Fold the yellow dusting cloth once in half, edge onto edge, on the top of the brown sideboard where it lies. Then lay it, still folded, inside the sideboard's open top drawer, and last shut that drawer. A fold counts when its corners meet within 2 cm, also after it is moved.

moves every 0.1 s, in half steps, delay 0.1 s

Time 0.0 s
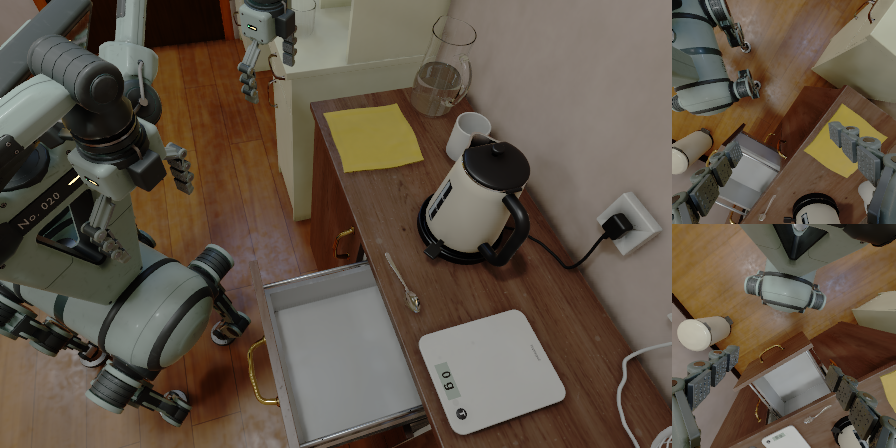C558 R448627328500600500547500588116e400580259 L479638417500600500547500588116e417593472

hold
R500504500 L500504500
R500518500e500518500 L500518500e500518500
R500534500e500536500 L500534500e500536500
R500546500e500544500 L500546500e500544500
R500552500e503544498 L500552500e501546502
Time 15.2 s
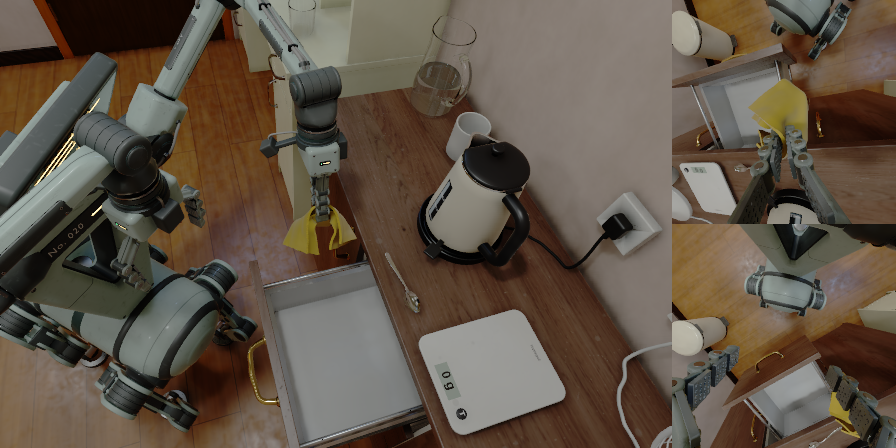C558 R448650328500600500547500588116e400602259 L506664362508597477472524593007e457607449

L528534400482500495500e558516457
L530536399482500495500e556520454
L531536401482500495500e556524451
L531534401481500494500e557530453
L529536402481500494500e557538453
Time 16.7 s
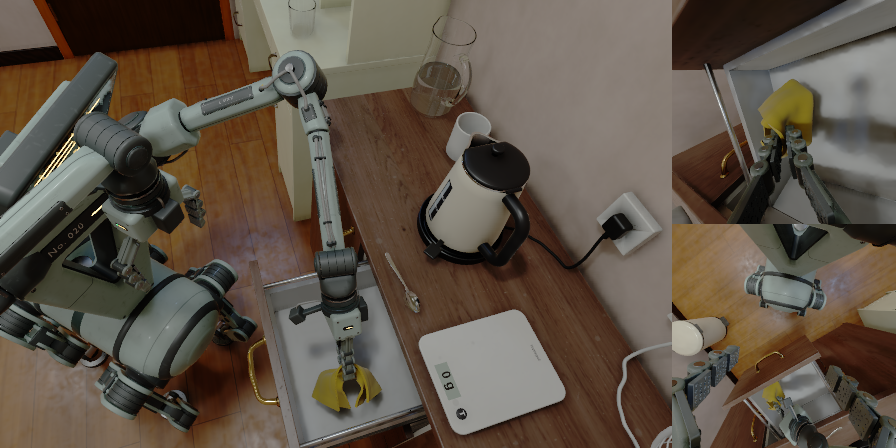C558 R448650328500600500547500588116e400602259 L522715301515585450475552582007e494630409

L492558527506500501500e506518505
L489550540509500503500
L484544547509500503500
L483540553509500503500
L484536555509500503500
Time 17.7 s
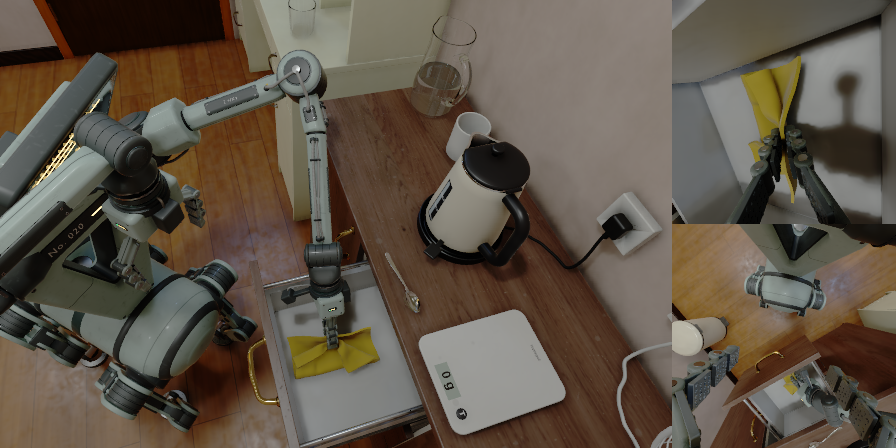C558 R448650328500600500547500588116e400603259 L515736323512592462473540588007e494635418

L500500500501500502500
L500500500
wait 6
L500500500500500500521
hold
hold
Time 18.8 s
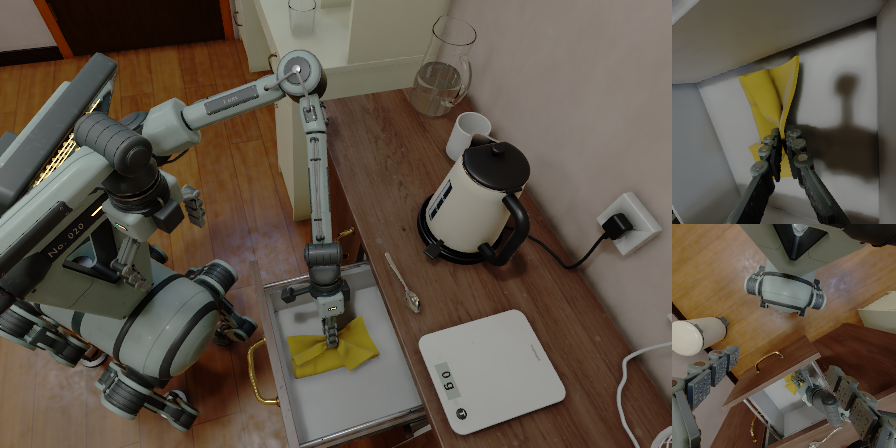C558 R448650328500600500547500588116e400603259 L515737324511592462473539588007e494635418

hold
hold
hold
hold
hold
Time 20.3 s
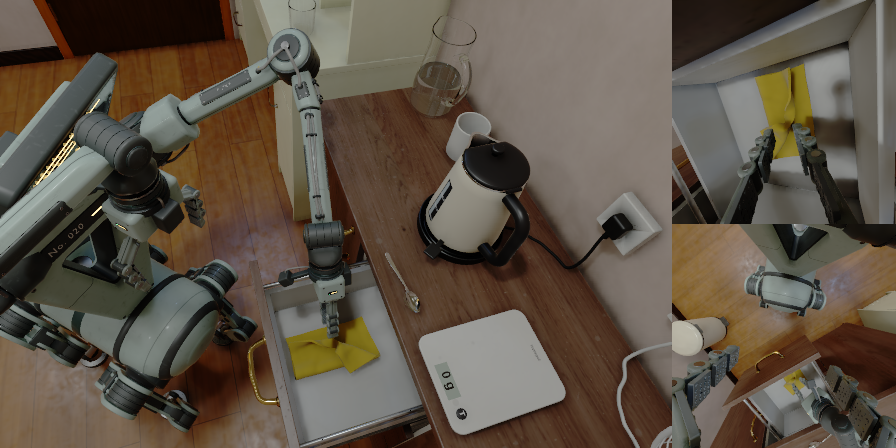C558 R448650328500600500547500588116e400603259 L514721327510593466473536589028e490629424

hold
L504514481500500500472
L506528459
L506540445499502498500
L506544442
L504548461497500499500e519530457
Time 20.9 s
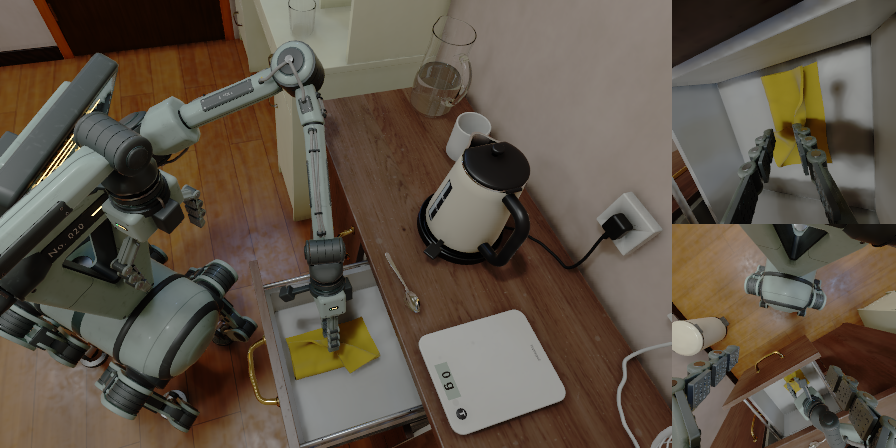C558 R448650328500600500547500588116e400602259 L515727319510593466473536589028e493631415

L503548483e517536483
L508540504501498497500e510526498
L513530518505498494500e506514501
L520516532509498492500e499498506
L527504542510496490500
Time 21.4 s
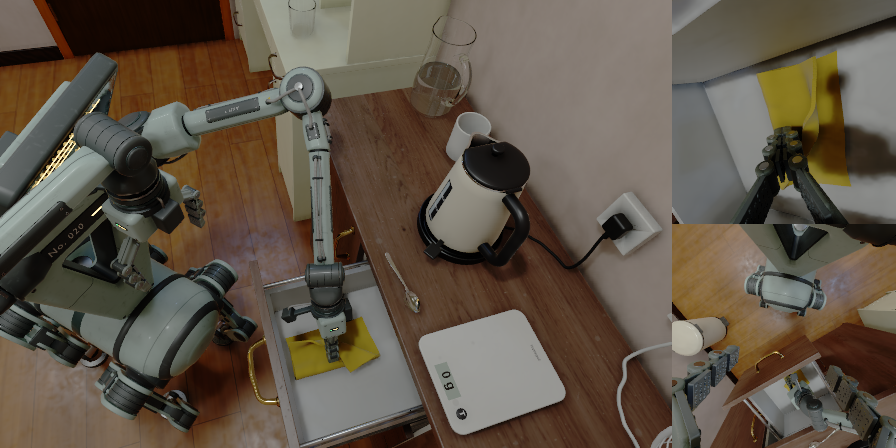C558 R448650328500600500547500588116e400602259 L517738316513594467473535590000e497637408

L529496545512494489500
L528496544512494489500
L528496544513496491500
L529494545515496490500
L527490542514496488500e496496515
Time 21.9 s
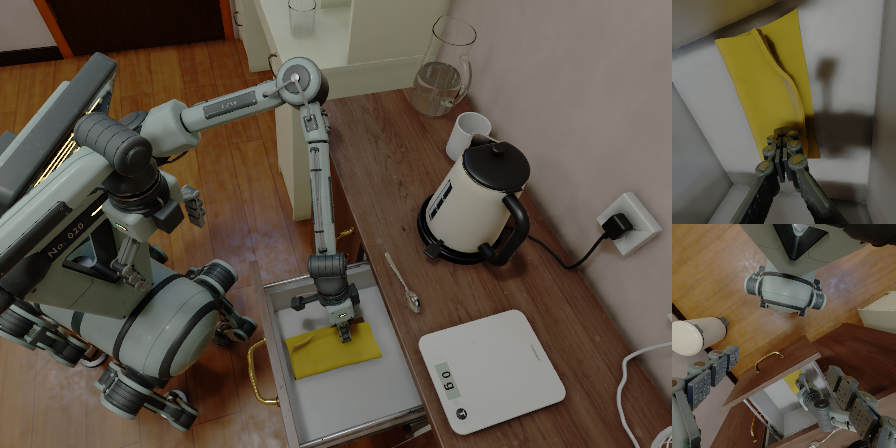C558 R448650328500600500547500588116e400602259 L524738328523595478473528592000e495633411

L522482536512496489500e498504526
L507458514508498497500e493492522
L489430491501500502500
L469416480495504511500
L457414476491506518500
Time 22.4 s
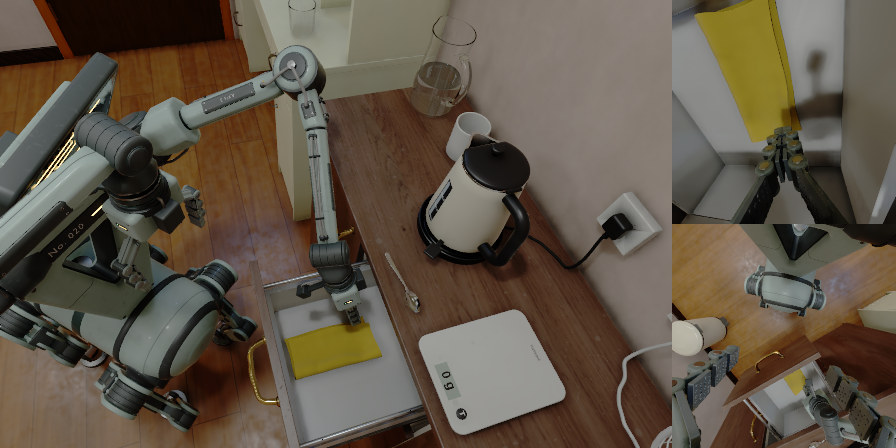C558 R448650328500600500547500588116e400602259 L527728334529595486472523593000e493630416

L452416477488506521500
L452420477488506521500
L460436481491504518500
L474456487495504513500
L487478492
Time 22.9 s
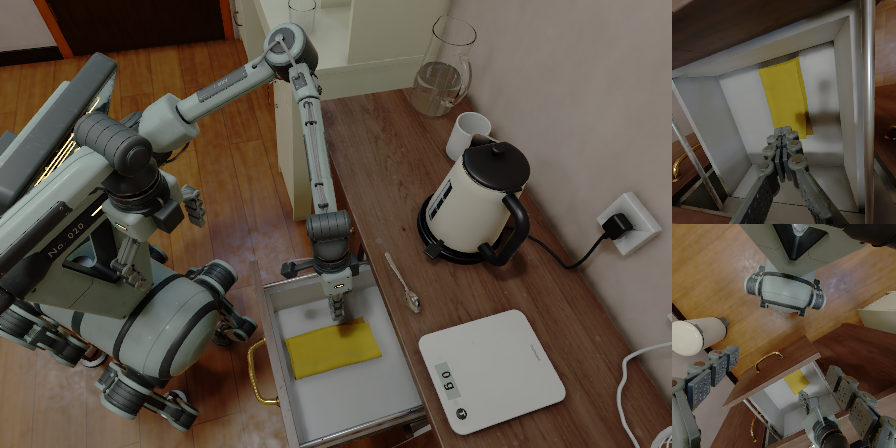C558 R448650328500600500547500588116e400602259 L515707328511596476472527592000e489626423

L496494498
L500500500498500501500
hold
L503504498499500498500
L514518488495498493500
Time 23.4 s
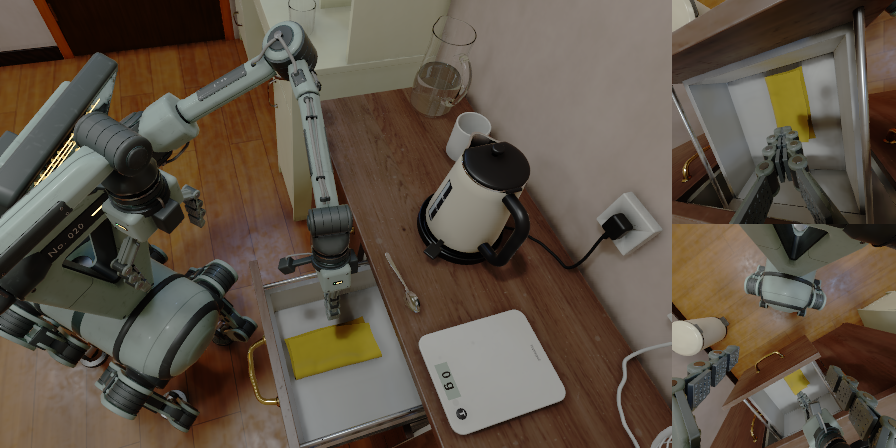C558 R448650328500600500547500588116e400602259 L514704327508596474473527592000e488626424

L530536479491494487500e512516489
L546554468486492480500
L559566459483490475500
L564572456482490474500
L561570458482490474500
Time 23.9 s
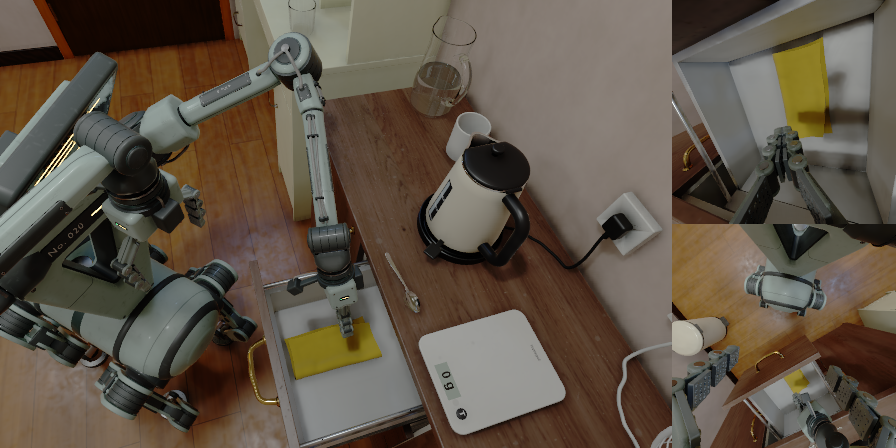C558 R448650328500600500547500588116e400602259 L523715320523591466472540588000e491629419

L548560467484492477500e519530465
L536550478487496485500
L525542495492498491500
L515536507
L505528511
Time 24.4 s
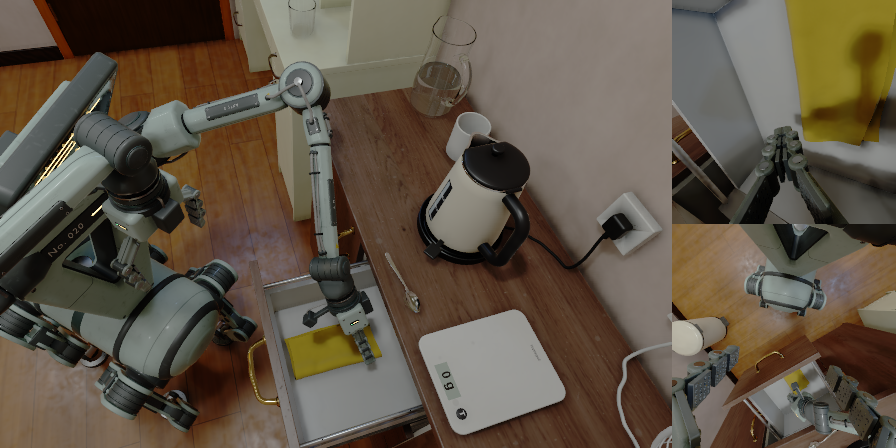C558 R448650328500600500547500588116e400602259 L535730313539582457475554580000e496637411

L499520513
L496516512
L495514513
L495514513
L495512513
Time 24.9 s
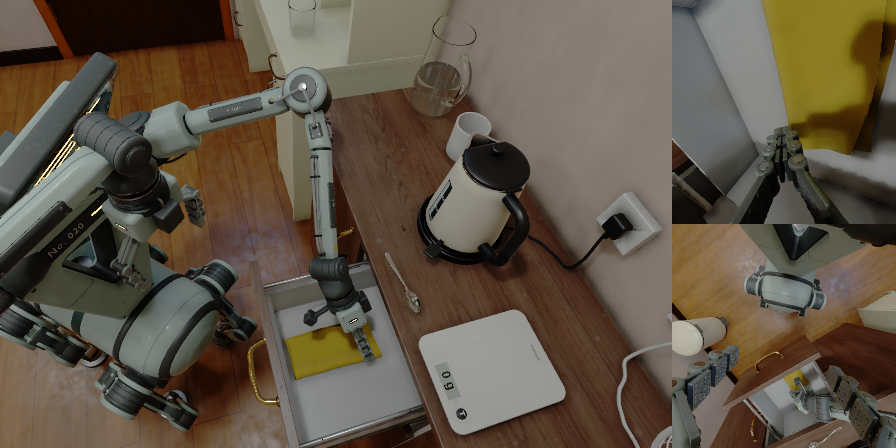C558 R448650328500600500547500588116e400602259 L535737316540581457475555580000e497640413

L491510516503500501500
L491506518
L489500520506500501500
L488496521509500503500
L486496519512500504500
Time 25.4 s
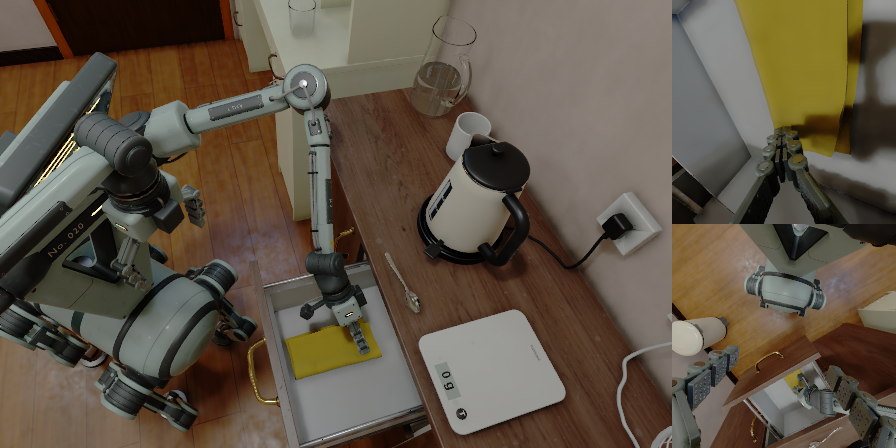C558 R448650328500600500547500588116e400602259 L533739321540582459475553581000e497641416

L486498519513500505500
L488500521515500504500
L488498521515500504500
L486498519516500506500
L486494519516500506500e497490495
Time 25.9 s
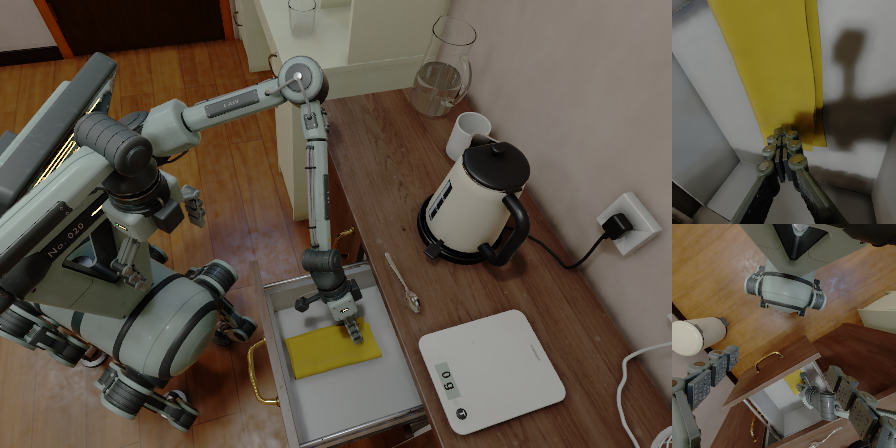C558 R448650328500600500547500588116e400602259 L529738327536588469474541587000e495635414

L483470514513500505500e495492511
L479440508509500506500e488480518
L470416499504502512500e481470525
L461408493499506520500e480474534
L460406491497508524500e482484534
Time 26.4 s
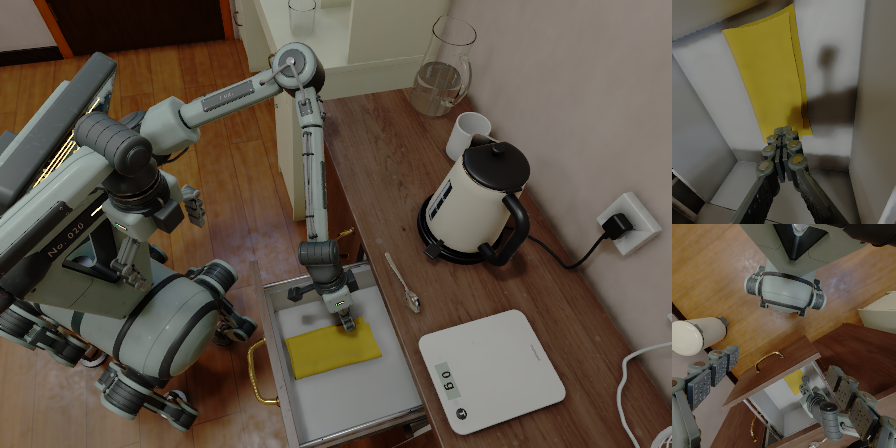C558 R448650328500600500547500588116e400602259 L524726330530593478472530591000e492630417

L460410489494508526500
L467428491494506523500
L478448493496504515500
L488474496498502508500
hold
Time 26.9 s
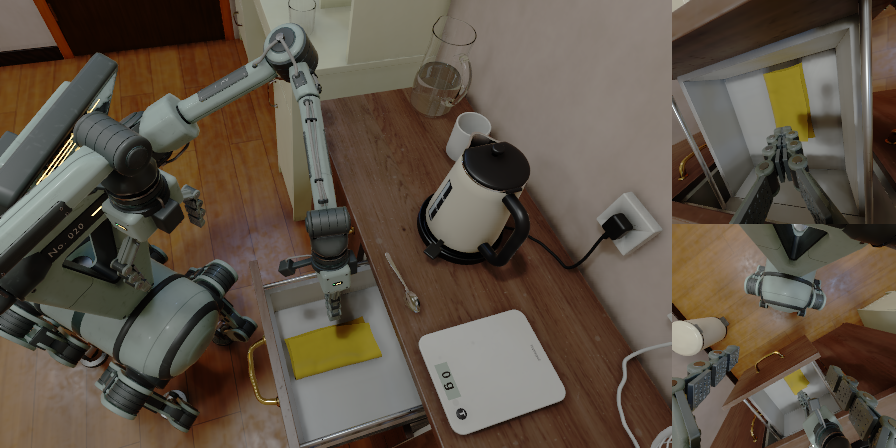C558 R448650328500600500547500588116e400603259 L514705328509596473472528592000e489627424

hold
hold
hold
R500508500e500506500 L500508500e503510501
R500522500e500520500 L500522500e503524501
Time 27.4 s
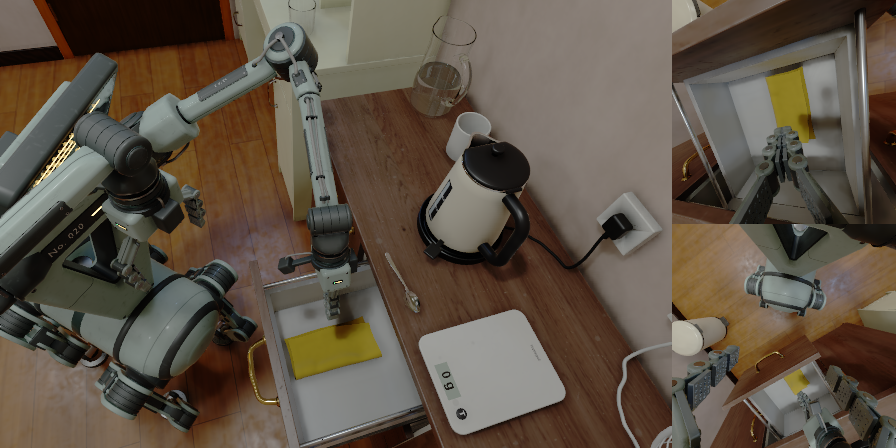C558 R448650328500600500547500588116e400603259 L514704327508596473472528592000e489627424

R500536500e500536500 L500538500e500536500
R500548500e502544499 L502548499e502544499
R500550500e501544497 L500550500e502544499
R502546499e502542499 L500546500e500542500
R500542500e502542499 L500542500e500542500
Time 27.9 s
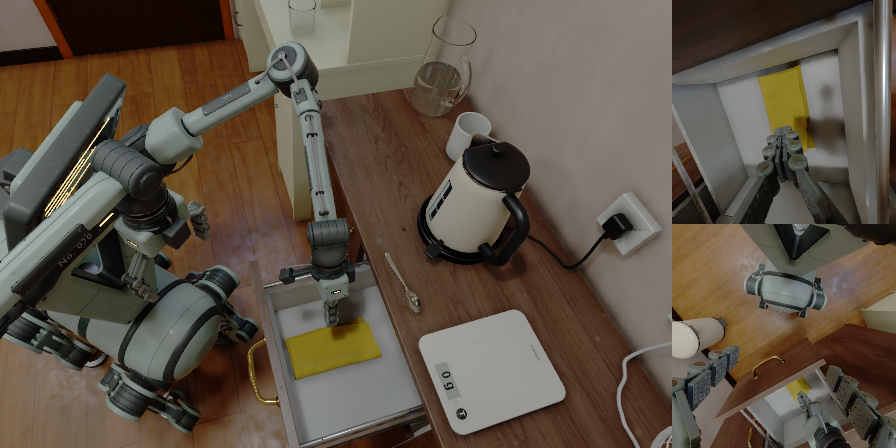C558 R448661328500600500547500588116e401612258 L514716327508596473471528592000e489636424

R500538500e500540500 L500538500e500540500
R500538500e500540500 L500538500e500538500
R500538500e500540500 L500538500e500538500
R500538500e498538501 L500538500e500540500
R500532500e497536502 L500532500e498538501
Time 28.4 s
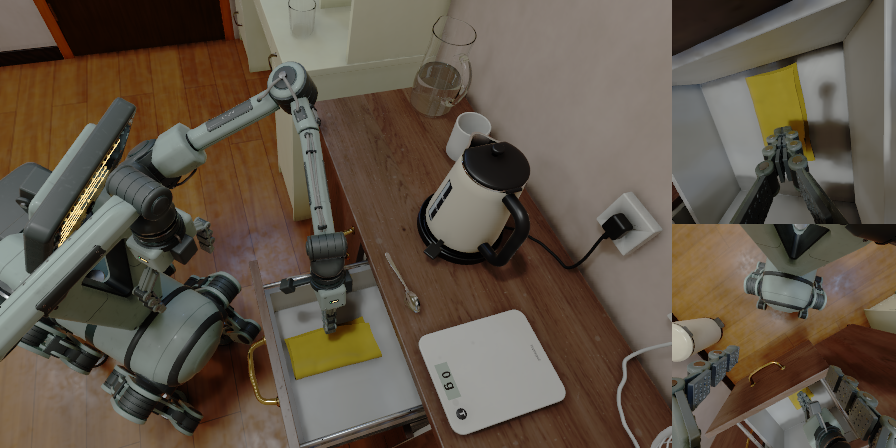C558 R448673328500600500547500588116e401623258 L514727327508596473471528592000e489648424

R500518500e498528504 L500518500e498528501
Le498512501
hold
hold
hold
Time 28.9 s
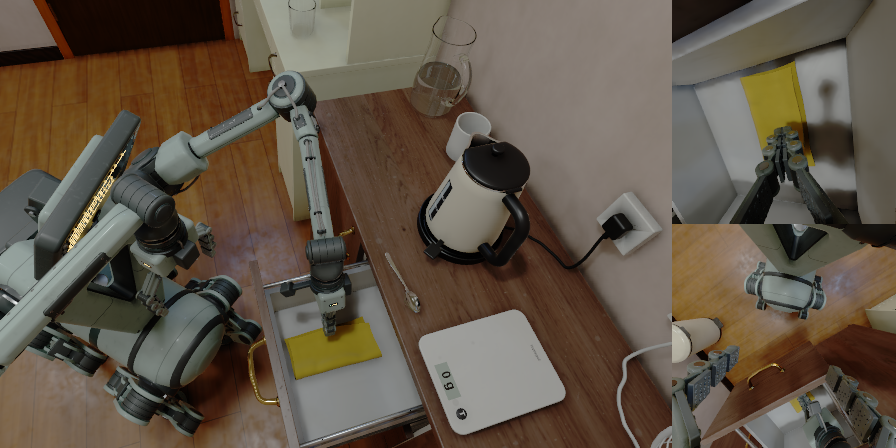C558 R448676328500600500547500588116e400629259 L514730327508596473471528592000e489653425

L500502500
L510502493499500498500
L526504482497498492500
L545506466497496485500
L563508454496496481500
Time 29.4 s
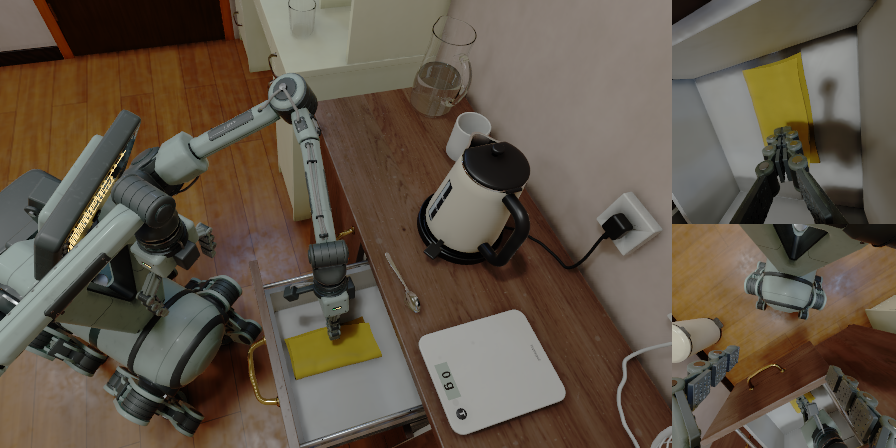C558 R448676328500600500547500588116e400629259 L518731324512595472472530591000e489653423

L568510450497496478500
L561508458496494481500
L544510469497496485500e511510470
L529518485497498492500e511518488
L514524495498498497500e508516497
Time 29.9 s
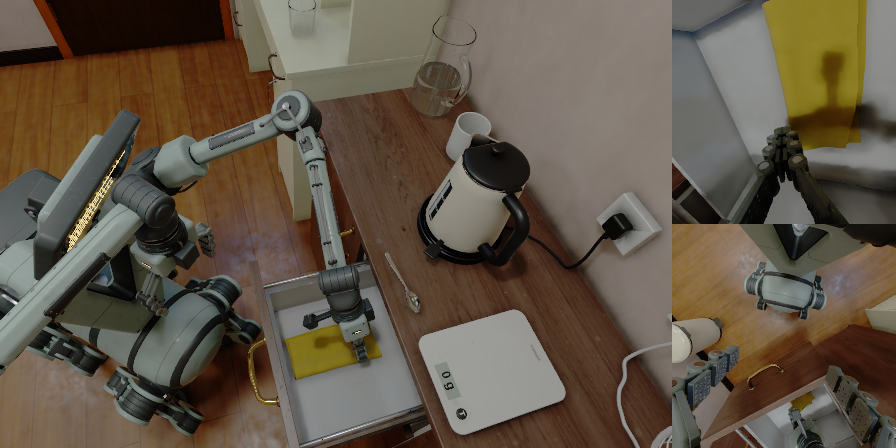C558 R448676328500600500547500588116e400628259 L532734314528592471474536589000e492653410

L506520501
L501516504
L499516506
L497512507
L495506511
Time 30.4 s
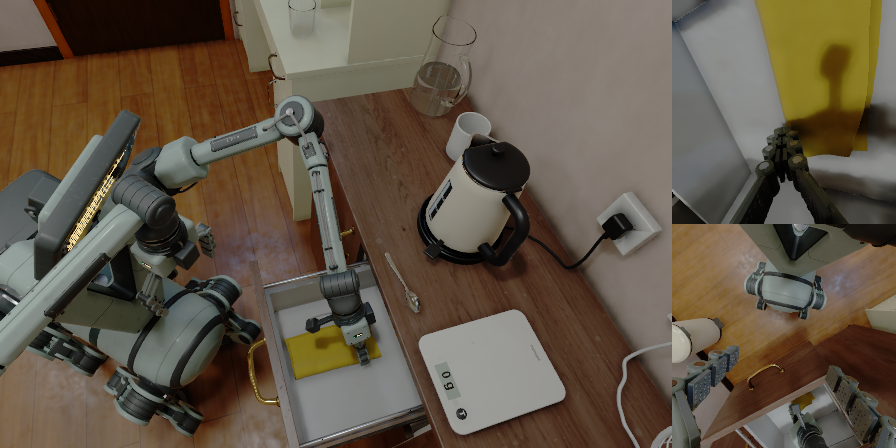C558 R448676328500600500547500588116e400629259 L533739314529591470473537589000e493656410

L494502512
L495502513
L495500513
L494500512
L494500509
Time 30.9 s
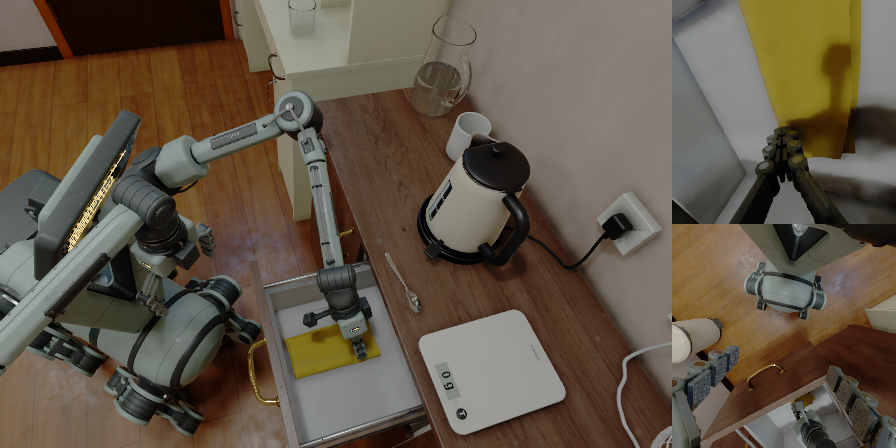C558 R448676328500600500547500588116e400629259 L532739318529591470473538589000e493656413

hold
hold
hold
L498500508503500501500
L495502518
L494500523506500501500
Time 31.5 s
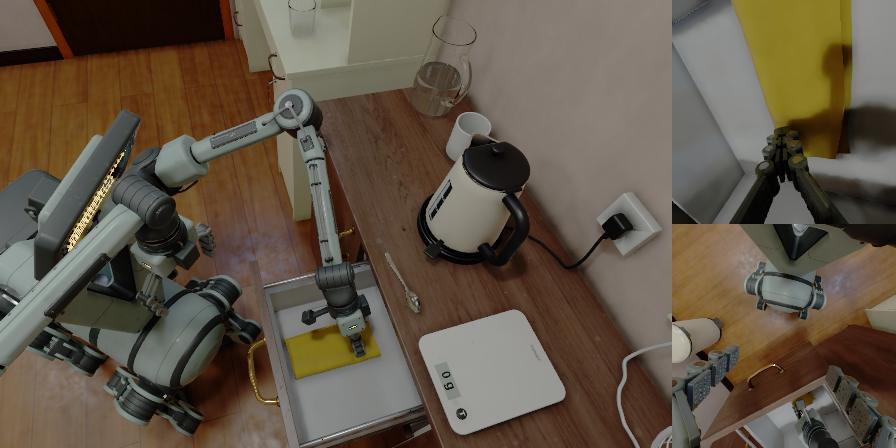C558 R448676328500600500547500588116e400629259 L531739319529591471473537589000e492656415

L494500526508500502500
R500500500 L492500527509500503500
L492502530511500505500
L493502529509500503500
L492498527509500503500
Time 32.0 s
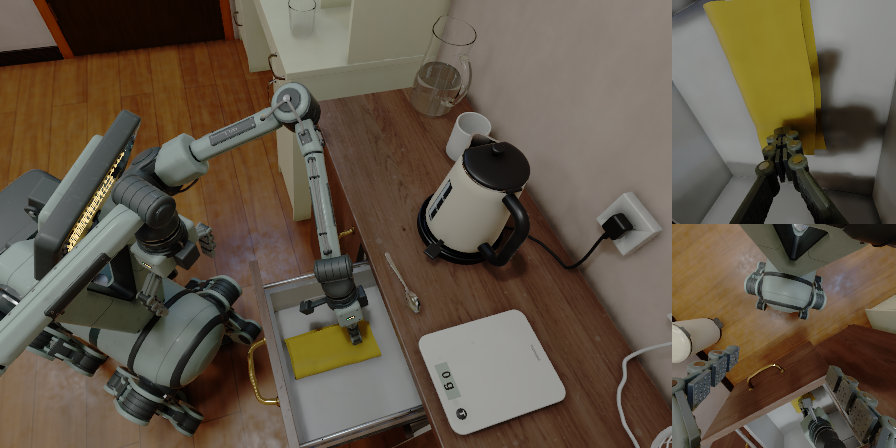C558 R448676328500600500547500588116e400629259 L530739326527593476473531591000e491654418

L490484521509500503500
L486468512506500505500
L476454500501502509500
L469448490498504511500
L466454487498504511500
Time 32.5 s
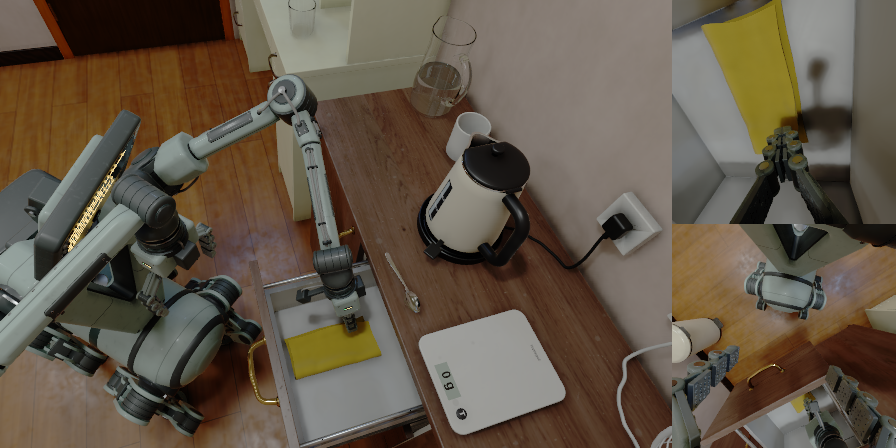C558 R448676328500600500547500588116e400629259 L526733331522596483472523593000e489651420

L474464487498502511500
L484482491
hold
hold
hold
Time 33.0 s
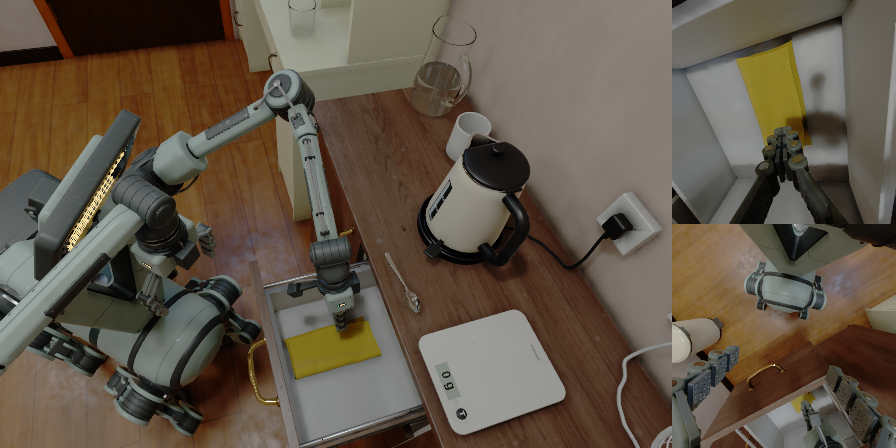C558 R448676328500600500547500588116e400629259 L520725329515597481472522593000e488649420

L516508481497498495500
L534514462492498489500e512510475
L549522444489496484500e517514464
L559526437486494480500e516514457
L552526445487496482500e518522463
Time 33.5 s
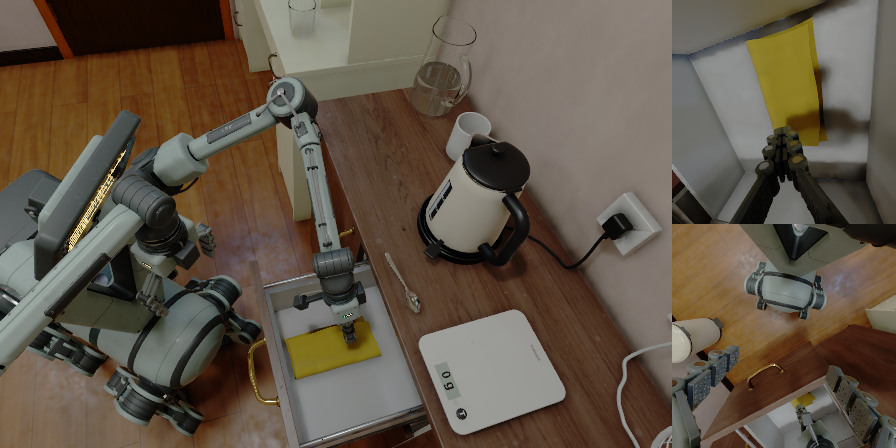C558 R448676328500600500547500588116e400629259 L526728321522595476472529591000e490651415

L539524461488498486500e518530480
L523524481e514528495
L512524499498498497500e508518502
L505520507
L498516508499500498500
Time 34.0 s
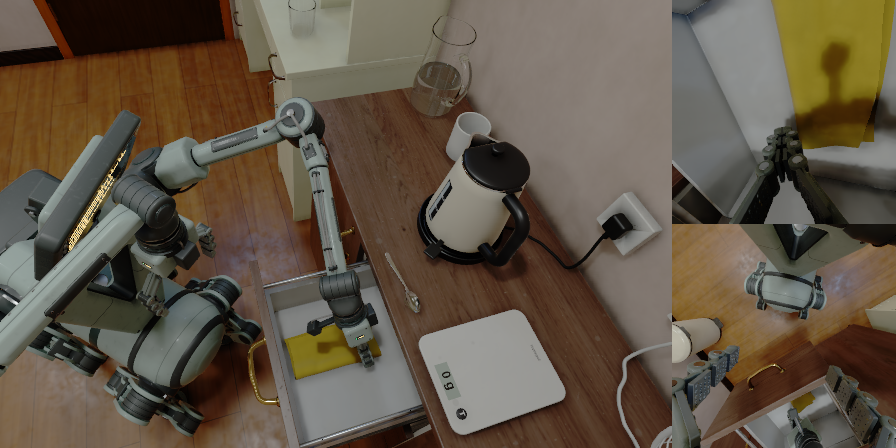C558 R448676328500600500547500588116e400629259 L535735312532590471473538588000e494657409

L498514508
L497512509
L496510512
L496508512501500502500
L496504512504500502500
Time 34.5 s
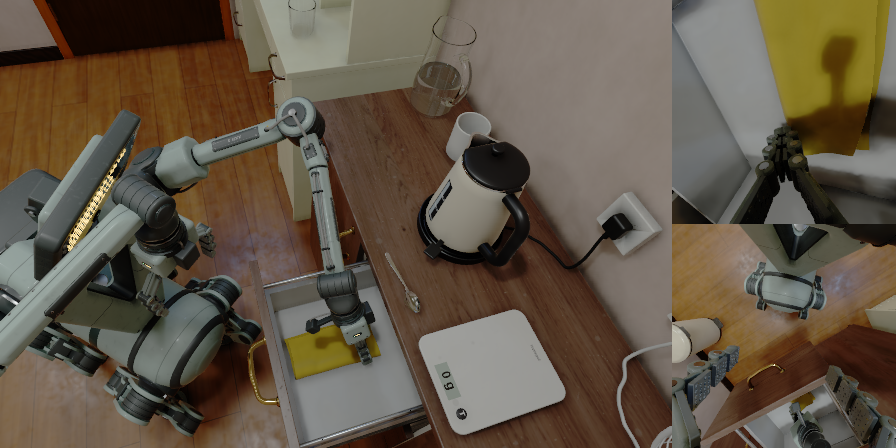C558 R448676328500600500547500588116e400629259 L535739315533590470473539588000e494658412

L495502513
L494500516504500502500
L494500519506500501500
L492500523507500503500
L489500527507500503500
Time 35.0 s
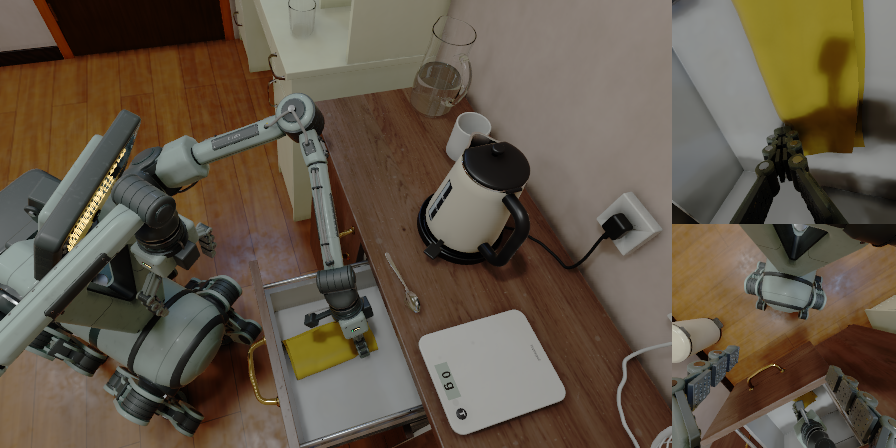C558 R448676328500600500547500588116e400629259 L533739319531591473473536589000e493657414

L489500530507500503500
L489500530508500504500
L490502531508500504500
L489500530508500504500
L489494527508502504500
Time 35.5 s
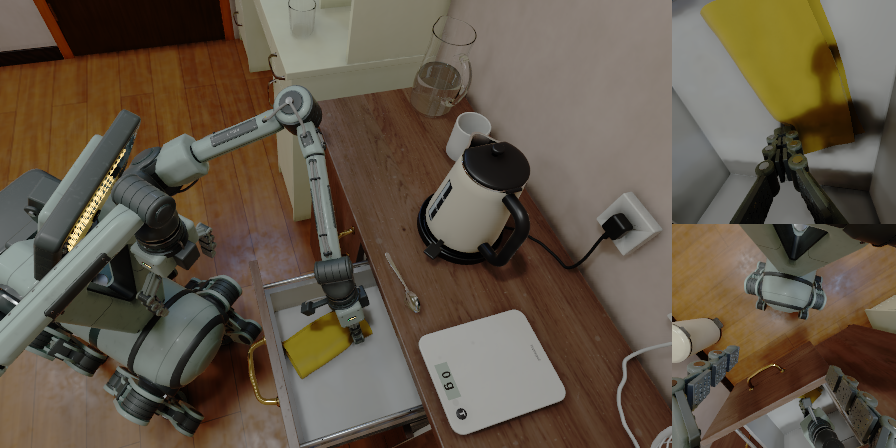C558 R448676328500600500547500588116e400629259 L531740327529594479472529592000e492656418

L489486522508502504500
L483466514503500505500
L477444502500500507500
L469426490498502511500e490484507
L463416482496504515500e491484504
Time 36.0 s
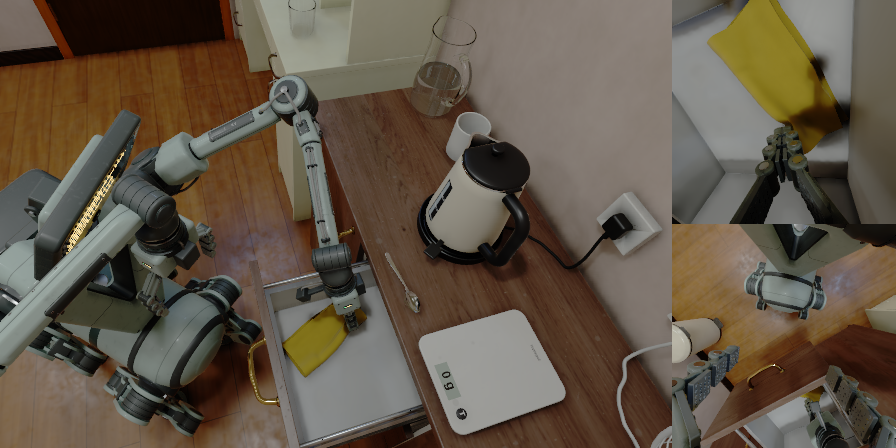C558 R448676328500600500547500588116e400629259 L526732332524596483472524593000e489653422

L457412481495506518500e488482501
L459414480494504516500e489482498
L467430484495504513500
L476450487495502511500
L488476494
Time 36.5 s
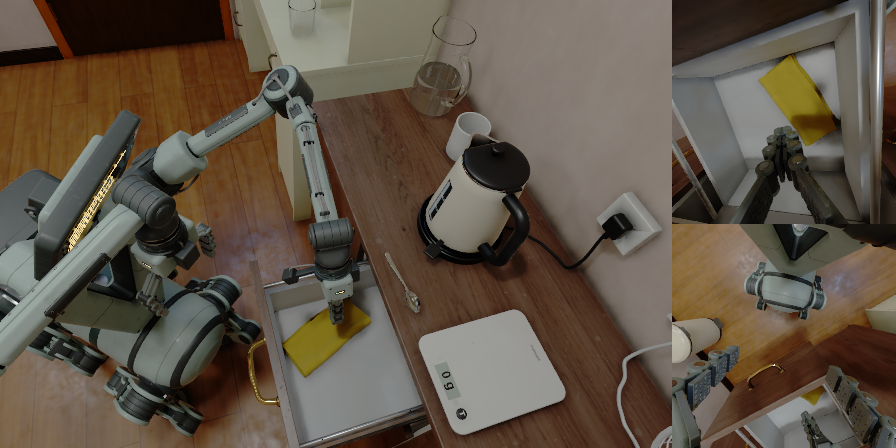C558 R448676328500600500547500588116e400629259 L516709327510597478472524593000e487648423

hold
hold
hold
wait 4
L496484515500502500540
R502502499500498500460 L488466532501502502540
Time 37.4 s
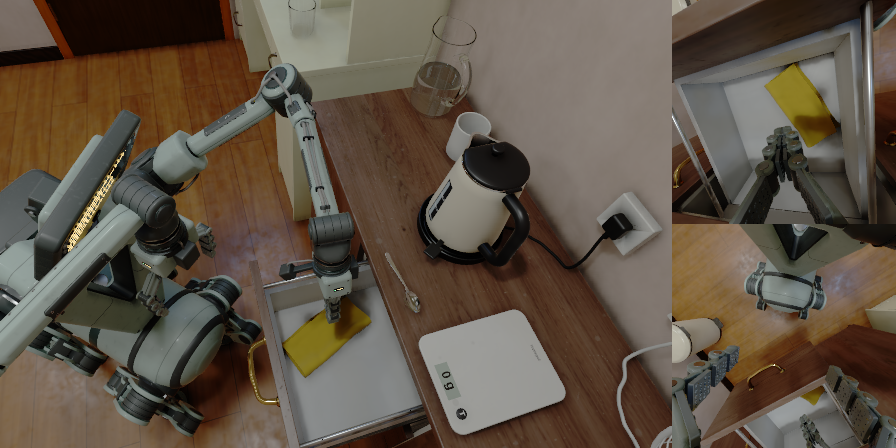C558 R448676328500600500547500588116e400629259 L514706327507597477471524593000e486648423

R508508490501494497460 L479446551501500502540
R518516477500488493460 L475434562503500501540
R528526466499480491500 L474428567503500501540
R534534457499474488460 L474428567504500502540e473496545
R539538454498472487460 L474430564504500502540
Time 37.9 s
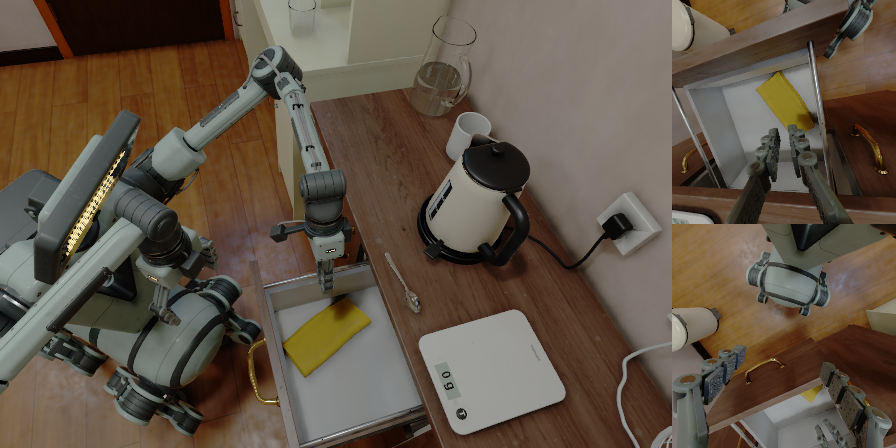C558 R452679323504600500538498592097e401632255 L509692341507597478472523593020e480645434

R539538451497472485460e493534461 L475432562504500502536
R539536451497470485460e490534461 L479446551
R539538451498470487460e490540458 L485462535
R539538451500470486460e490542461 L493482517
R539538451500470486460 L499494506
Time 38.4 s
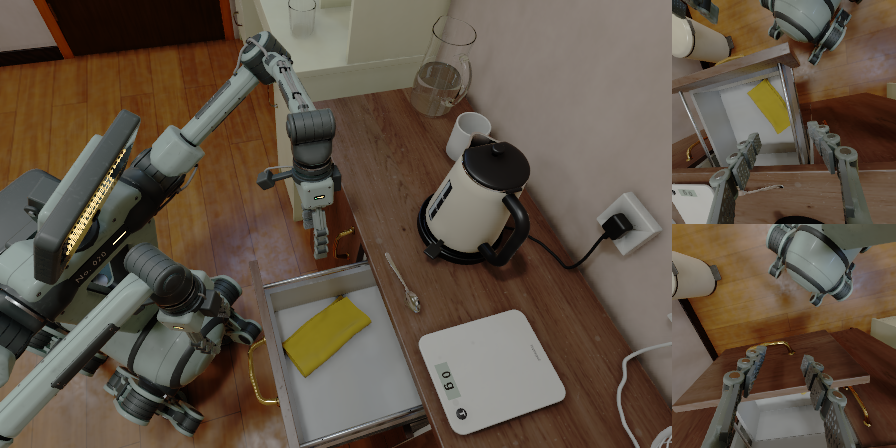C558 R462690310517599502511497599047e399643243 L503676355506598479472522593070e474645444

R539536451498472487467
R540538453498472487500
R537536455498472487500
R534534457498474487500
R528524466499480488500
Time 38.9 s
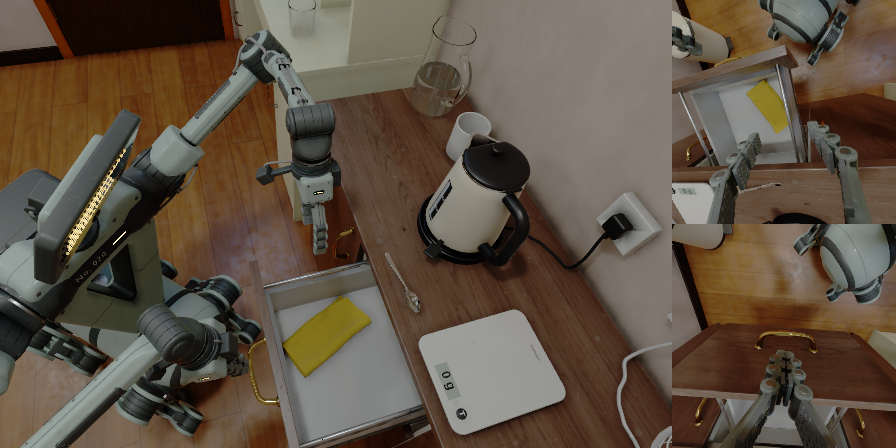C558 R473700297528596507482498598000e396656233 L503675356506598480472521594070e473645444

R518516477500486493500
R509508489
hold
hold
hold
